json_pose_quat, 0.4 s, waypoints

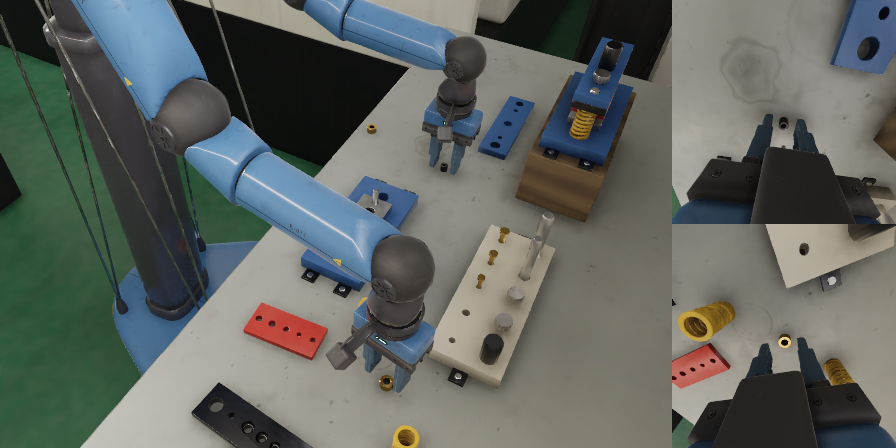R 567 -321 41, 0 0 -100, 97 -26 0, 38. L 506 155 21, 0 0 -100, 100 -10 0, 32. Base. Camera 672 -741 789, -28 63 -73, 91 41 0
{"right": {"position": [0.567, -0.321, 0.041], "rotation": [0.002, -0.793, -0.609, -0.001], "gripper": 0.038}, "left": {"position": [0.506, 0.155, 0.021], "rotation": [0.001, -0.740, -0.673, 0.000], "gripper": 0.032}, "base": [0.000, 0.000, 0.000]}

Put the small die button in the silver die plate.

{"left": {"position": [0.506, 0.156, 0.021], "rotation": [0.001, -0.740, -0.673, 0.001], "gripper": 0.007}, "base": [0.001, 0.000, -0.001]}
